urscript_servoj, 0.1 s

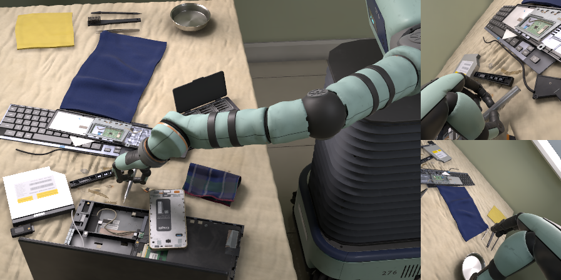R joints 129 77 -64 125 131 -116 117, 467 -144 291, 0 0 -100, 100 0 0, 81, tips 13 -10 103, 18 89 104, 3 90 105. L joints 103 61 -101 60 114 -40 20, 750 316 14, 0 0 -100, -98 19 0, 0, tips 14 -29 90, 16 -46 91, 5 -37 54. Torso joints 107. Camera 725 1306 1171, -10 -69 -72, -99 11 3
servoj([2.2467, 1.3387, -1.1231, 2.1867, 2.2866, -2.0278, 2.0456]) # right
rq_move(0) # right
set_thumb([0.013, -0.010, 0.103]) # right
set_index([0.018, 0.089, 0.104]) # right
set_middle([0.003, 0.090, 0.105]) # right
servoj([1.8001, 1.0667, -1.7545, 1.0446, 1.9896, -0.6904, 0.3504]) # left
rq_move(255) # left
set_thumb([0.014, -0.029, 0.090]) # left
set_index([0.016, -0.046, 0.091]) # left
set_middle([0.005, -0.037, 0.054]) # left
set_torso([0.107])

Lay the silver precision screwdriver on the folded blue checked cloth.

servoj([1.8499, 1.1068, -1.7484, 1.0929, 1.9913, -0.7470, 0.3884]) # left
set_thumb([0.015, -0.034, 0.088]) # left
set_index([0.017, -0.042, 0.088]) # left
set_middle([0.005, -0.038, 0.053]) # left
